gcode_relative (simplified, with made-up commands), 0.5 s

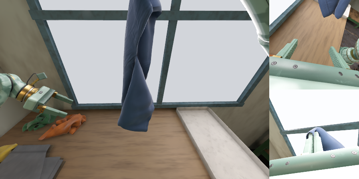R 529 -20 1524, 93 37 9, 37 -93 0, 3. L 493 306 1092, 16 -74 -66, -95 -29 8, 90. Base. Head 0 32. Camera 155 0 1398, 85 0 -53, 0 -100 0

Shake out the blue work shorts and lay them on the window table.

T1 G91 G1 X0.0 Y0.0 Z0.0 A0.0 B0.0 C0.0 S0.2
T2 G91 G1 X27.1 Y-6.7 Z-2.4 A-4.6 B-5.8 C-8.9 S93.0
